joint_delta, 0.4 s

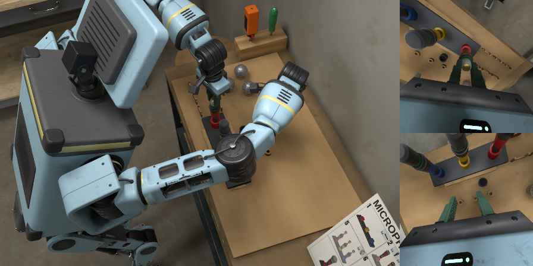R joints 125 15 -98 55 118 -105 53, 564 -124 141, -39 6 -92, 19 98 -1, 46. L joints 148 10 -114 96 -59 72 -92, 461 7 163, 0 0 -100, -24 97 0, 21. Torso joints 407. Base. Camera 144 -822 1291, 17 54 -83, 92 -38 -6

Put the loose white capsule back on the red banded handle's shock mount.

L499500500501499499501520 B500500500
